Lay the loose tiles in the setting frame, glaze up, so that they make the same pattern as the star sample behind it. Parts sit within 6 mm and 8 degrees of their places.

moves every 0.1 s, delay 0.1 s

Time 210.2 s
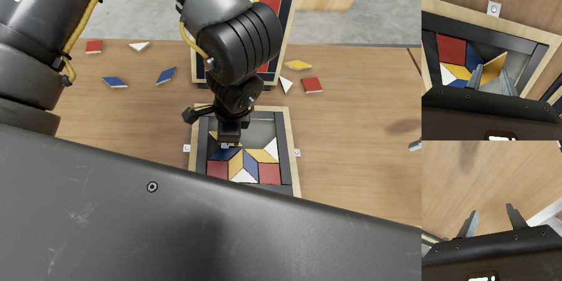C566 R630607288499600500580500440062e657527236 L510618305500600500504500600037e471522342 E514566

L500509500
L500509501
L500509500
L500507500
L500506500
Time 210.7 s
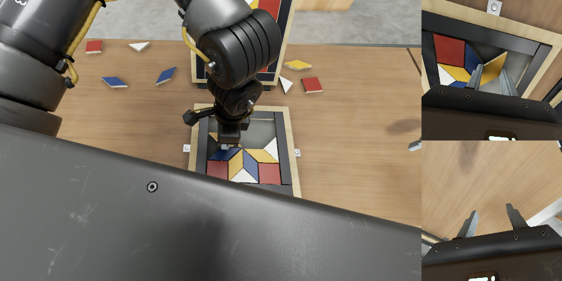C566 R630607288499600500580500440062e657527236 L511620304500600500504500600037e472525342 E514566

L499505500
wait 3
L500504500
hold
hold
L500504500500500500515
L500503500500500500508
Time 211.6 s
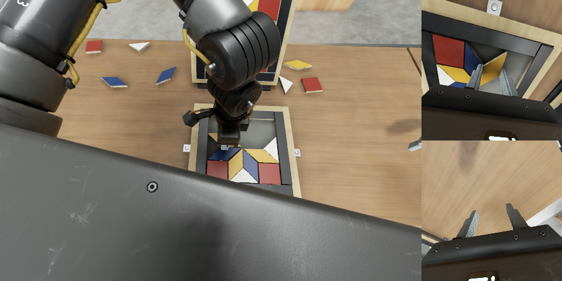C566 R630607288499600500580500440062e657527236 L510621304500600500504500600037e472525342 E514566

hold
hold
hold
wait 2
L500502500
L500499500
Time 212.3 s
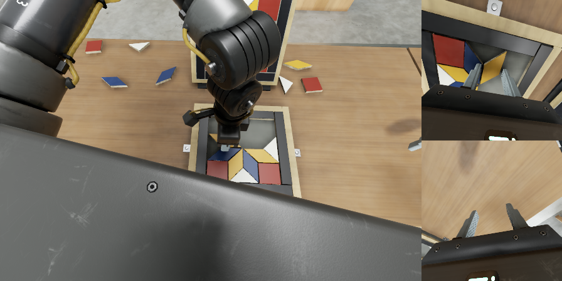C566 R630607288499600500580500440062e657527236 L510620304500600500504500600045e472525342 E514566

L500496500
L499493500
L499492500
L497492501
L494493503500500500504
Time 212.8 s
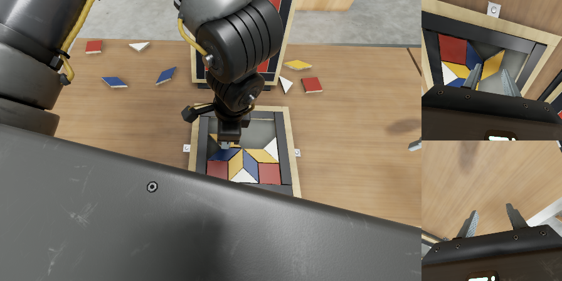C566 R630607288499600500580500440062e657527236 L510615305500600500504500600045e470520342 E514566

L490496506
L485499508500499500503
L479503510e476496506
L474504513500498500500
L469504517
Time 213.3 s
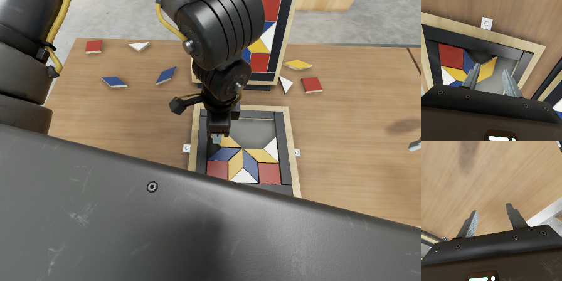C566 R630607288499600500580501440062e657527236 L502613309500600500503500600048e460518344 E514566

L464503520500499500506
L459503523500499500500
L456504525500498500508
L455504527
L455504528500498500503e438502497
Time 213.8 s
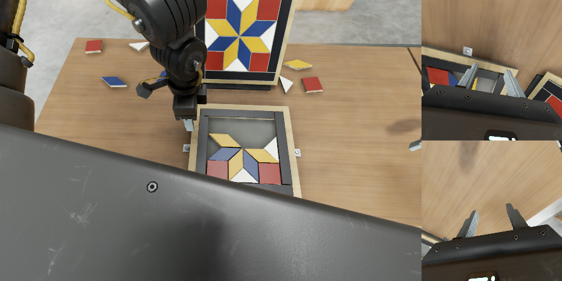C566 R630607288499600500580501440062e657527236 L483613320500600500500500600057e435519347 E514566

L455504529
L456504530500498501503
L456505531
L456504532500498500503
L457504532e450505481
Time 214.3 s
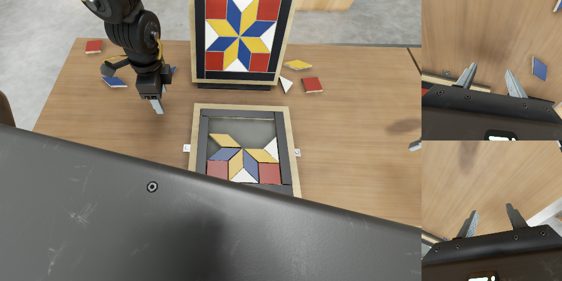C566 R630607288499600500580501440062e657527236 L461613335500600500498500600066e406522342 E514566

L457504533
L458504533500499501500
L459504533500498501500
L460504534
L460504535501498500505
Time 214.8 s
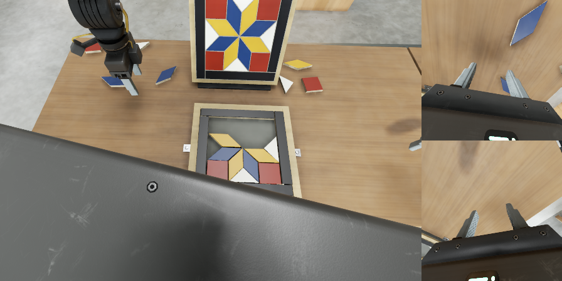C566 R630607288499600500580501440062e657527236 L441613351500600499496501600066e387525333 E514566

L460504536501498500500e482503488
L460504537
L461503538501498501497
L462504537
L463504538501498500500
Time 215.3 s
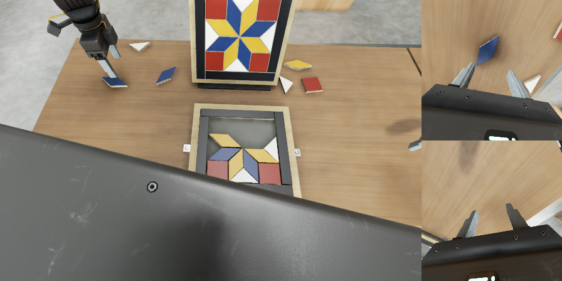C566 R630607288499600500580500440062e657527236 L422613369500600499493501600071e380527328 E514566

L463504539
L465503539500498500500e510498507
L466504539
L469504538501498501500
L472504535
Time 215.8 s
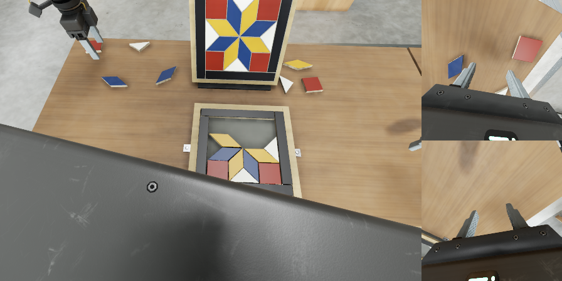C566 R630607288499600500580500440062e657527236 L404613387501600499490501600068e385528332 E514566

L476504531501499501500
L479505527501499501500
L484508522
L488510517
L492512512500499500500
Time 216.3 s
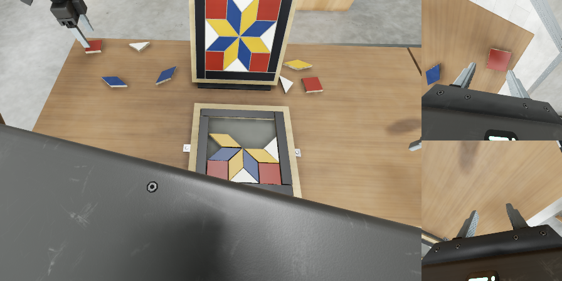C566 R630607288499600500580500440062e657527236 L395614399500600500489500599068e395531339 E514566

L494512508
L496513504
L499511502
L500509501
L500506501
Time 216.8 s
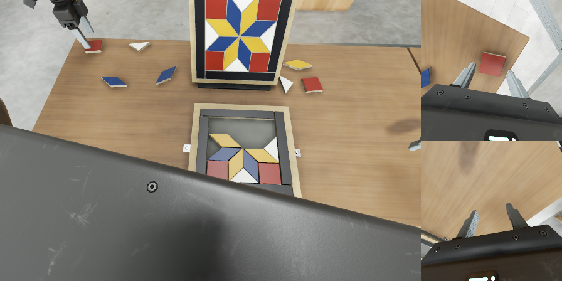C566 R630607288499600500580500440062e657527236 L393618401500600499488501599068e398535341 E514566

L500505500
hold
hold
hold
L500505500
L500507500
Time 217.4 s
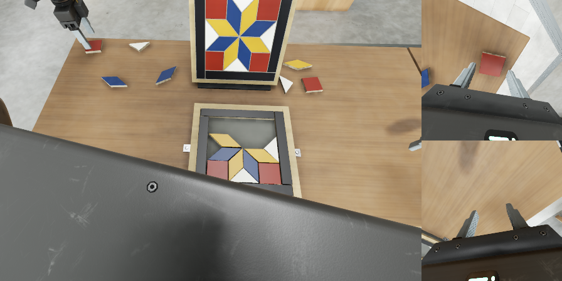C566 R630607288499600500580500440062e657527236 L393618401500600500488500599068e398535341 E514566

L499511499501499500500
L499514499
L498517499
L499517500500500501500
L500514500
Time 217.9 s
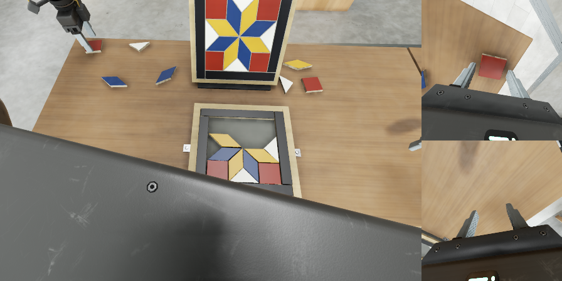C566 R630607288499600500580500440062e657527236 L393623401500600500487500599068e397538341 E514566

L501509500
hold
hold
L500504500500500500496
hold
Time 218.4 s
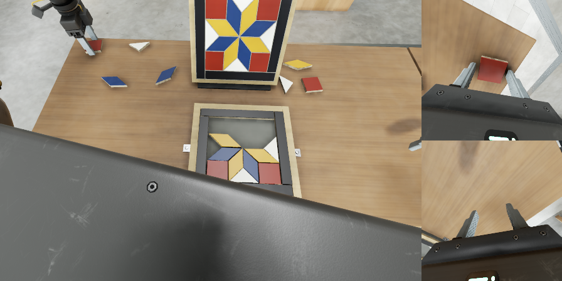C566 R630607288499600500580500440062e657527236 L393625401499600500487499599068e397538341 E514566

hold
L500504500500500500496
hold
L500504500500500500496
hold
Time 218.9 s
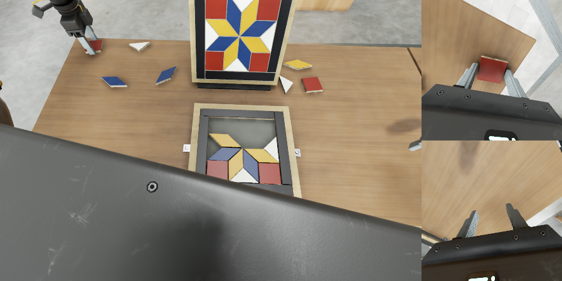C566 R630607288499600500580500440062e657527236 L393625401499600500487500599056e397538341 E514566

L500504500500500500496
hold
L500504499500500500496
hold
hold
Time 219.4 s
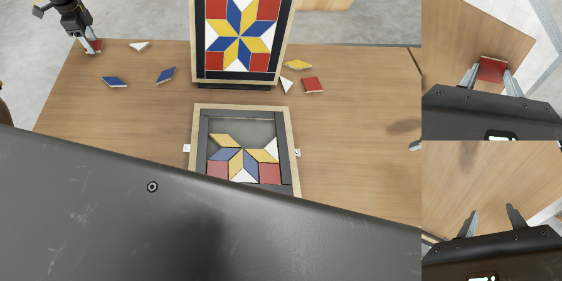C566 R630607288499600500580500440062e657527236 L393625401499600500487500599054e397538341 E514566

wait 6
L500502500
L500500500
L500495500
L500491500
L500487499
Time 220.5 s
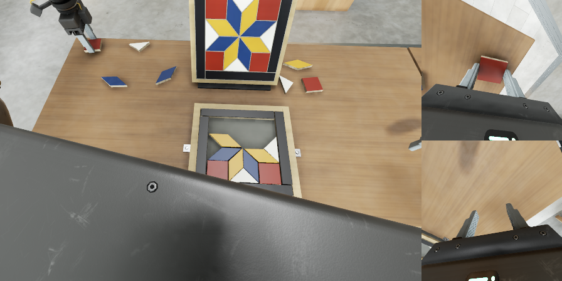C566 R630607288499600500580500440062e657527236 L393622401499600500487500599054e397537341 E514566

L501485499
L502485497
L503488497
L505493494
L509497492500501500500
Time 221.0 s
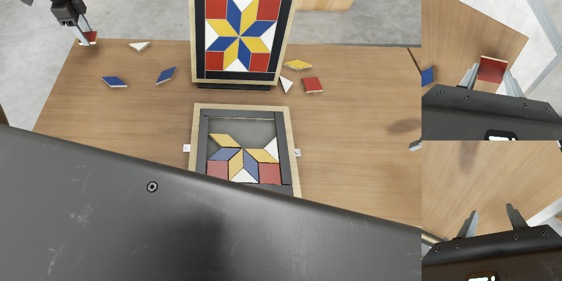C566 R630607288499600500580500440062e657527236 L394614400499600500487500599054e395532339 E514566

L513501488
L516503485500501499500e487492491
L519503482500501499500
L522503479499502499500
L526503476
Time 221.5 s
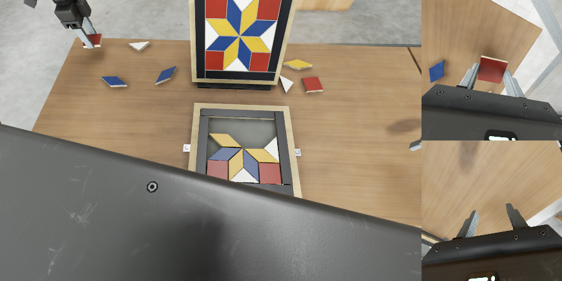C566 R630606288499600500580500440062e657527236 L402613392500600501489499599054e388528334 E514566

L529504473
L531504471500501500500
L532505470500502500500
L533505470
L534505471e500497499
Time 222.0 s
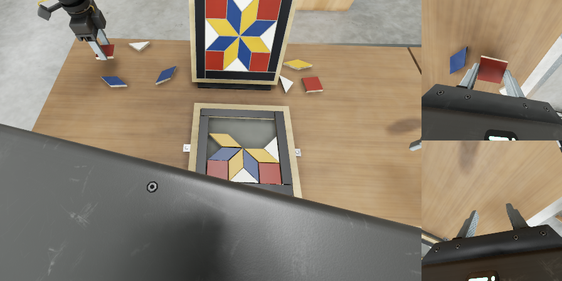C566 R630606288499600500580500440062e657527236 L417613379499600501491499600054e383528331 E514566

L535504471499501500500
L535504471499502500500
L535504471e508495505
L535504472500502499500e513489506
L536504473
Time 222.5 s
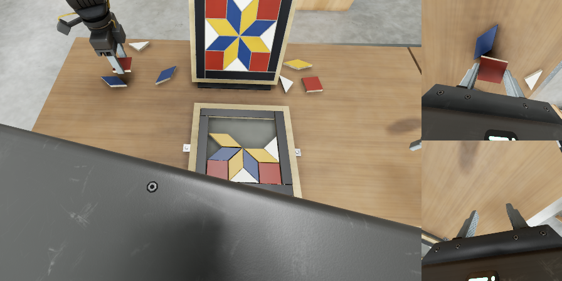C566 R630607288499600500580500440062e657527236 L434614365499600501493499600054e387525332 E514566

L536504472499502500500
L537504472
L537503473e525493512
L537503473500501499500
L536504474500502499500
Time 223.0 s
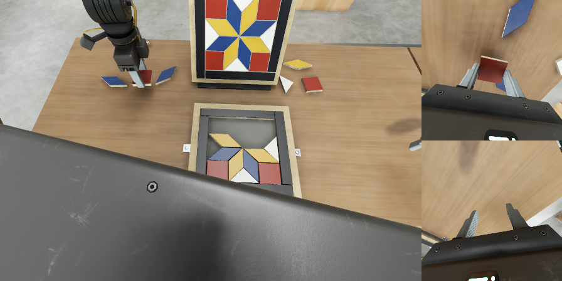C566 R630606288499600500580500440062e657527236 L451614351499600500495500600054e397522338 E514566

L537504474
L538504475499502500500
L538504475e540494513
L538504474500502500500
L537503475
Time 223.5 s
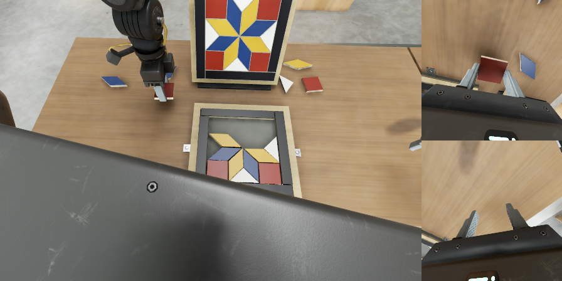C566 R630607288499600500580500440062e657527236 L471614338499600500499500600054e415520344 E514566

L537504474
L538503476499501500500
L538504476499502500500
L537504478e546496501
L535504478500501499500
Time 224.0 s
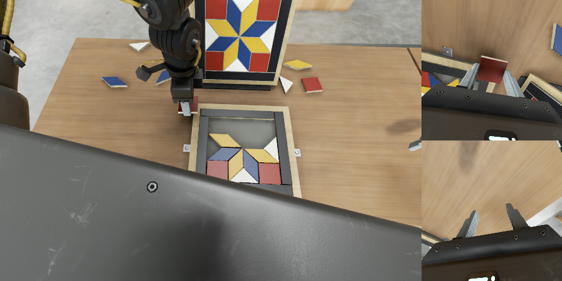C566 R630607288499600500580500440062e657527236 L488614327499600500500500600054e437520347 E514566

L533503480500501499500
L530504482500502500500
L526505485500502500500
L522505487
L517506490
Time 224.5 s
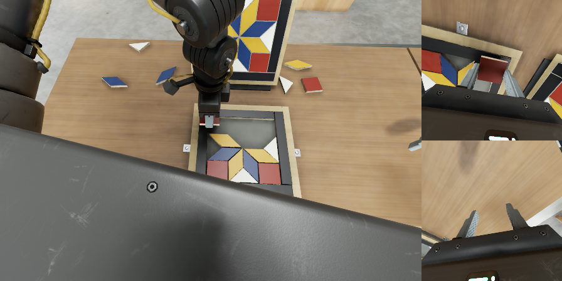C566 R630607288499600500580500440062e657527236 L502615319499600500503500600054e454520346 E514566

L513508492500501500500
L509510495
L506511497
L503510499
L501509500
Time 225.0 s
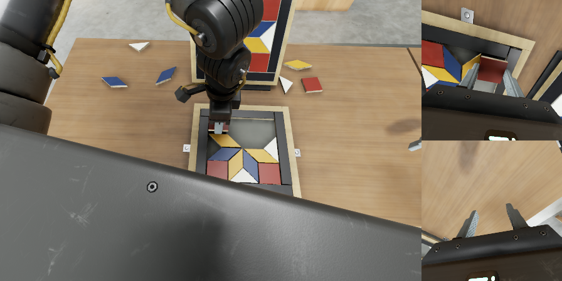C566 R630607288499600500580500440062e657527236 L506617317499600500504500600054e460522345 E514566

L500508500
hold
hold
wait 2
L499504501
hold
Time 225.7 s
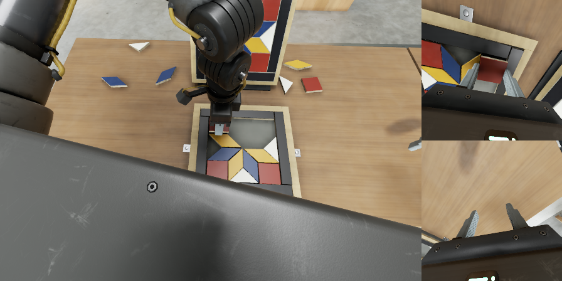C566 R630607288499600500580500440062e657527236 L506618317499600500504500600054e461523345 E514566

L499505500
L499506499500501500500
L499507499
L499507499
L500507500
